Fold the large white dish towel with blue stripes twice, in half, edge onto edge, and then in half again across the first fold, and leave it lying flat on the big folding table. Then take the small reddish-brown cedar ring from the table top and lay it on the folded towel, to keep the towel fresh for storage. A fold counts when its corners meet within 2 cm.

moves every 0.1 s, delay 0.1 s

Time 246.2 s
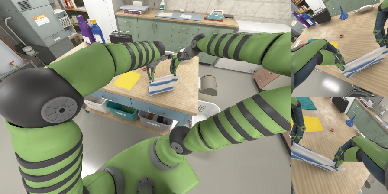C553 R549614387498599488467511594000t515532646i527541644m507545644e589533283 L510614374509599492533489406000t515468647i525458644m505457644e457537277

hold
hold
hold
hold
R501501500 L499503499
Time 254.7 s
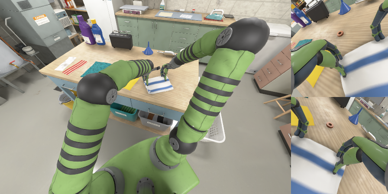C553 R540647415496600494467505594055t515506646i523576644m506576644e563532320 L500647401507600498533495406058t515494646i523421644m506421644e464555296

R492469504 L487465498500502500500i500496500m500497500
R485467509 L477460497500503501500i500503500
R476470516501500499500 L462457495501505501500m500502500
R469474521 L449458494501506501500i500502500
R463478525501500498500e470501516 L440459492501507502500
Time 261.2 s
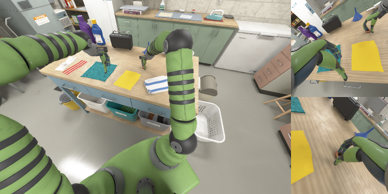C553 R499648449500600500467500595035t520543647i523593643m505592643e529546345 L431608395500600500503500400065t515499645i523419644m506418644e414537276

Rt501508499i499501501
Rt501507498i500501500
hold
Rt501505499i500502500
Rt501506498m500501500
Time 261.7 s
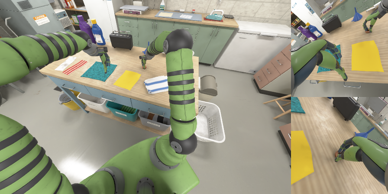C553 R498648449500600500467500594026t522552645i522592643m505593643e530546345 L431608395500600500503500400065t515499645i523419644m506418644e414537276

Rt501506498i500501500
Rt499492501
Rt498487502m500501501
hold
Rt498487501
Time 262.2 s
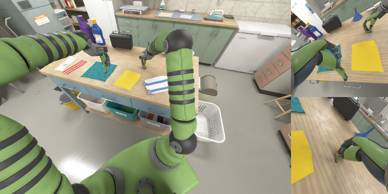C553 R498648449500600500467500594032t521545645i522592643m505593643e529546345 L431607394500600500503500400065t515499645i523419644m506418644e414537276

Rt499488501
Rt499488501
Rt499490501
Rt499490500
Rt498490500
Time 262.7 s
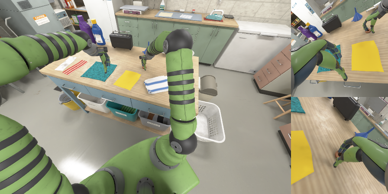C553 R498648449500600500467500594049t519529647i522592643m505593643e529546345 L431607394500600500503500400065t515499645i523419644m506418644e414537276

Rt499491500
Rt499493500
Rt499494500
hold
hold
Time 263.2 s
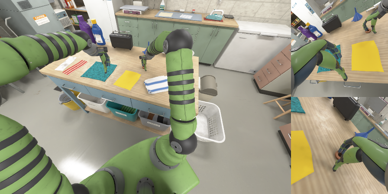C553 R498648449500600500467500594060t517518647i522592643m505593643e529546345 L431607394500600500503500400065t515499645i523419644m506418644e414537276

R501502497
R501497498m500500501
R500489499i501500500
R499481502i500499500
R496475508
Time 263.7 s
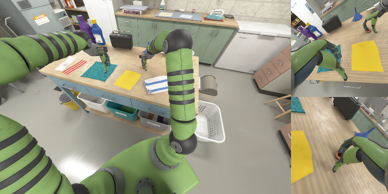C553 R498645448501600498467503594061t517517647i523592643m505593644e529546344 L431607394500600500503500400065t515499645i523419644m506418644e414537275

R495475513
R494481515
R495486513
R497492507
hold
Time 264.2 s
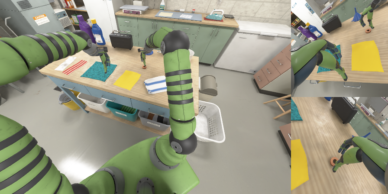C553 R496638454501600497467503594060t517517647i522592643m505593644e527548346 L431607394500600500503500400065t515499645i523419644m506418644e414537275

hold
R500504500
R500511502
R501520503
R501523503
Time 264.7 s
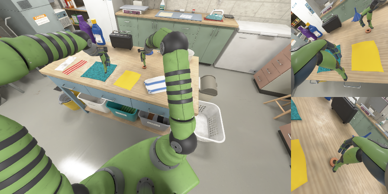C553 R496641455501600497467503594060t517517647i522592643m505593644e527549347 L431607394500600500503500400065t515499645i523419644m506418644e414537275

R501522501500500500500
R500519499
R499513499
R500508499
R500504499
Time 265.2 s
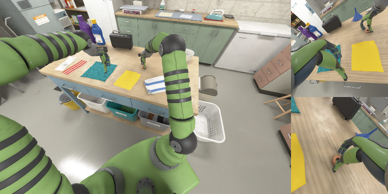C553 R497649456501600497467503594060t517517647i522592643m505593644e527552350 L431607394500600500503500400065t515499645i523419644m506418644e414537275

hold
hold
R500498499
hold
hold
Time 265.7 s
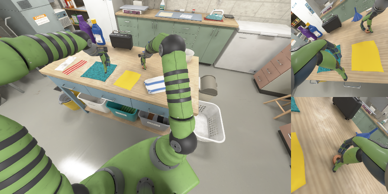C553 R497650456501600497467503594060t517517647i522592643m505593644e527552350 L431607394500600500503500400065t515499645i523419644m506418644e414537275

hold
Rt501509501
Rt502513501
Rt502513501
Rt502513500
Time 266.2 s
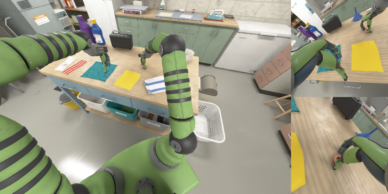C553 R497650456501600497467503594051t518526648i522592643m505593644e527552350 L431607394500600500503500400065t515499645i523419644m506418644e414537275

Rt502513500
Rt502513499
Rt502513499
Rt501511499
Rt501509499
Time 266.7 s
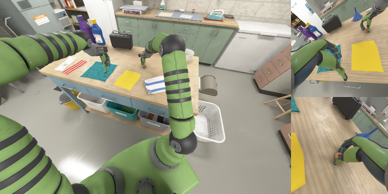C553 R497650456501600497467503594037t521543648i523593643m505595644e527552350 L431607394500600500503500400065t515499645i523419644m506418644e414537275

Rt500505499i500499500m500499500
Rt500501499i500499500
Rm500499500
hold
hold
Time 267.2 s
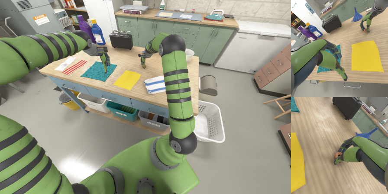C553 R497650456501600497467503594038t521542647i523594643m505596644e527552350 L431608394500600500503500400065t515499645i523419644m506418644e414537275

R500496499
R500492498
R503486493
R506481486
R511479475e508479479
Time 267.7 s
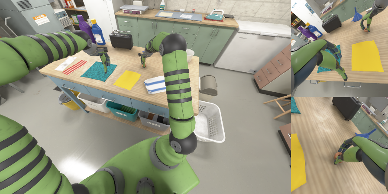C553 R498646454501600497467503594038t521542647i523594643m505596644e528550348 L431608394500600500503500400065t515499645i523419644m506418644e414537275

R515479465e512474472
R520480456e518470466 L500499499
R523481451e523469462
R524483449
R524485448
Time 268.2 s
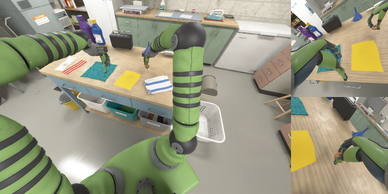C553 R507638435501600498467503594038t521542647i523594643m505596644e537536332 L431607394500600500503500400065t515499645i523419644m506418644e414537275

R524489449
R523494449
R523502451
R522507452
R520510456
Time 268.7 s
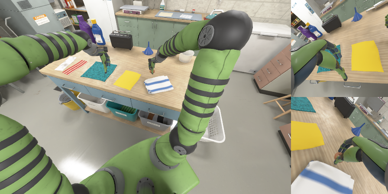C553 R517637413501600497467503594038t521542647i523594643m505596644e550528315 L431607394500600500503500400065t515499645i523419644m506418644e414537276

R518509460
R516508465
R513507472
R510505477
R508505481
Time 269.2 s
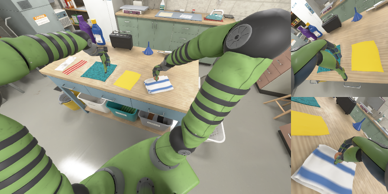C553 R524641399501600497467503594038t521542647i523594643m505596644e559526306 L431607395500600500503500400065t515499645i523419644m506418644e414537276

R507504481
R508507481
R508509481
R507512485
R504512490
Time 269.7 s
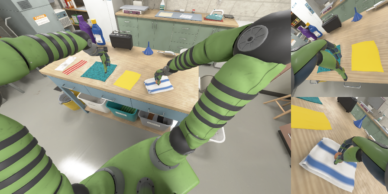C553 R528645391501600497467503594038t521542647i523594643m505596644e561525302 L431607395500600500503500400065t515499645i523419644m506418644e414537276

R501510496
R500507498
R500504499
hold
hold
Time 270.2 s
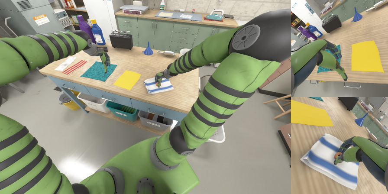C553 R528649390501600497467504594038t521542647i523594643m505596644e560525304 L431607395500600500503500400065t515499645i523419644m506418644e414537276

R499498498
hold
hold
Rt499496500i500502500m500499500
Rt498487501i500503500m500499500
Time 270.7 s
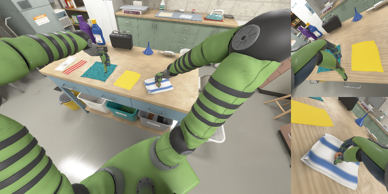C553 R528649390501600497467503594039t521541647i523594643m505596644e560525304 L431607395500600500503500400065t515499645i523419644m506418644e414537276

Ri500504500m500501500
Rt498487500i500501500m500501500
Rt498487499m501501500
Rt499491499i500499501
Rt499494499
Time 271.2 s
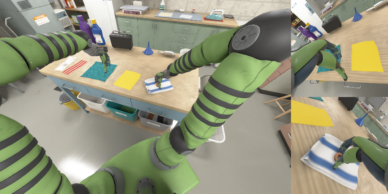C553 R528649390501600497467503594060t518522647i523597643m506596644e560525304 L431607395500600500503500400065t515499645i523419644m506418644e414537276

hold
Rt500500499
Rt500501500
hold
hold
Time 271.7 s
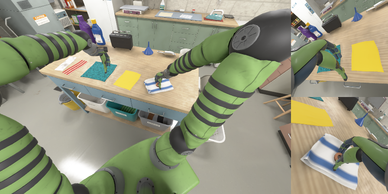C553 R528649390501600497467503594061t518521647i523596644m506596644e560525304 L431607395500600500503500400065t515499645i523419644m506418644e414537276

R500494499
R500490499
R501486498
R502485498
R502484498
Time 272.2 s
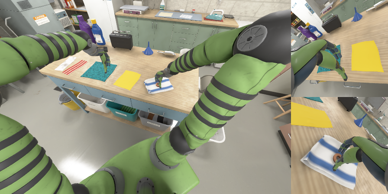C553 R528645391501600497467503594061t518521647i523596644m506596644e562525301 L431607395500600500503500400065t515499645i523419644m506418644e414537276

R502485497
R504483497
R508480496
R511476496e494496479
R513475494e492495477
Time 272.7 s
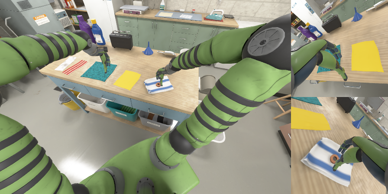C553 R530638390501600497467503594061t518521647i523596644m506596644e562524296 L431607395500600500503500400065t515499645i523419644m506418644e414537276

R518469493e488495472
R526460491e483494466
R532453489e477494464
R534452488e471495467
R529458490e471497477
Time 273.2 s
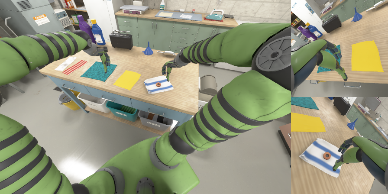C553 R542619386501600497467503594061t518521647i523596644m506596644e553521279 L431607395500600500503500400065t515499645i523419644m506418644e414537276

R522469492e474499486
R513480495e482499494
R507490497
hold
hold
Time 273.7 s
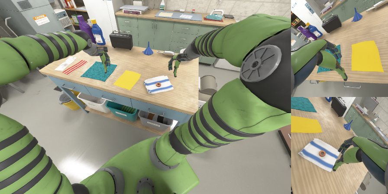C553 R549611385501600497467503594061t518521647i523596644m506596644e546521275 L431607395500600500503500400065t515499645i523419644m506418644e414537276

hold
hold
hold
hold
hold
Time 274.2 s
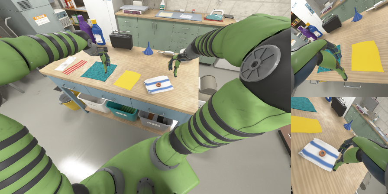C553 R549611384501600497467503594061t518521647i523596644m506596644e546521275 L431608395500600500503500400065t515499645i523419644m506418644e414537276

hold
hold
hold
hold
hold
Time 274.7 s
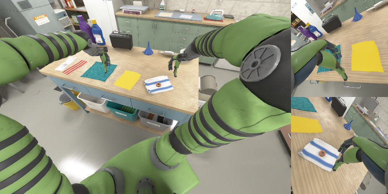C553 R549611385501600497467503594061t518521647i523596644m506596644e546521275 L431607395500600500503500400065t515499645i523419644m506418644e414537276

hold
hold
hold
hold
hold
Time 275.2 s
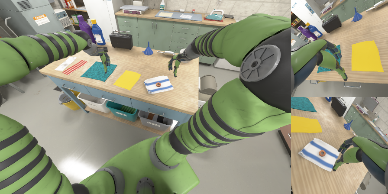C553 R549611385501600497467503594061t518521647i523596644m506596644e546521275 L431608395500600500503500400065t515499645i523419644m506418644e414537276

done
